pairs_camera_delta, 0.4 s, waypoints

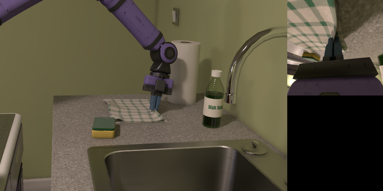R 36 39 1298, -18 98 -2, 97 18 16, 2. Camera 1334, 5 -96 -28

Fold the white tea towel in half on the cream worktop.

position x=+2 y=+0 z=-1 rotation rx=-0.2 ry=-0.3 rz=+1.1 grip=+28
